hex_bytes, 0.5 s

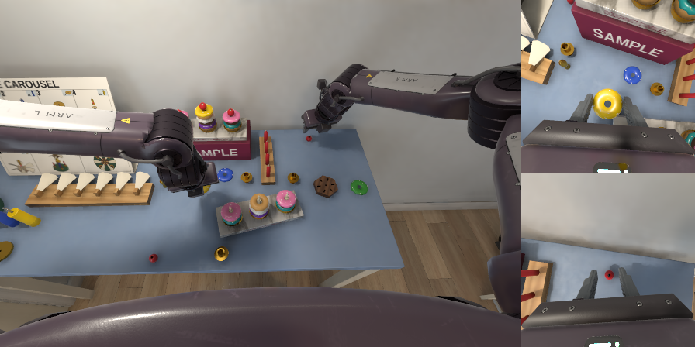R 181 575 577, -11 91 41, 97 0 25, 38. L -168 529 322, -11 91 41, 97 0 26, 54. Base. Head -2 56. Camera 636, 0 83 55, 100 0 0

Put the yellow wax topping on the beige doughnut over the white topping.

7FF807802800800800A756E3BFD52D7F680080087A800800800800800
